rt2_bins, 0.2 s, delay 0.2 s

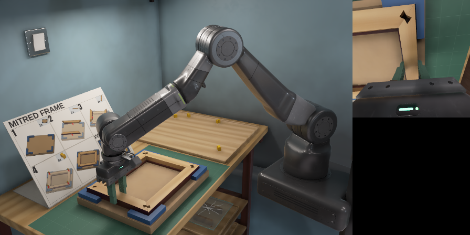R 374 556 875, 1 0 -100, -25 97 0, 33. Base. Camera -390 1015 1470, 68 -63 -37, -69 -72 -3

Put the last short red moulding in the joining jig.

0 128 128 128 128 128 128 139 128 128 128
